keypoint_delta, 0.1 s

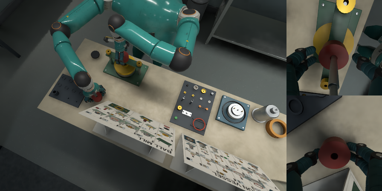R -271 895 316, 0 100 0, 75 -1 66, 49, tips 0 -34 145, 12 32 146, -12 33 146. L -108 762 508, 0 100 0, 25 0 97, 73, tips 0 46 145, 12 -45 146, -12 -45 146. Base. Camera 917, 0 94 34, 100 0 0

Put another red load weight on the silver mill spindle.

R500481500511500510489500490t500526492i500480495m500479495 L506477499500500504498500495t500501500i500500500m500499500 B500500500
